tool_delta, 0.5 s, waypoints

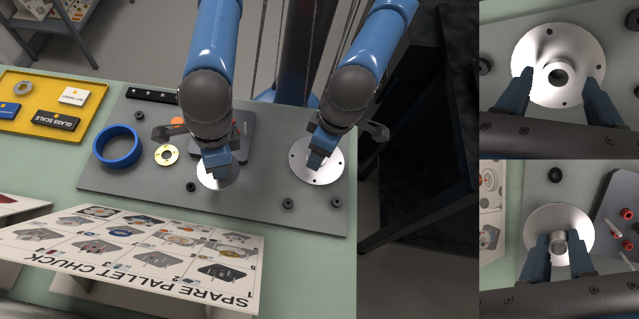R -53 550 268, 0 100 0, -22 0 97, 25. L 180 604 328, 0 100 0, -53 0 -85, 65. Base. Camera 659, -1 89 46, 100 1 0

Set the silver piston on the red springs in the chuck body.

R479581469500500500486 L500500500500500500500 B500500500
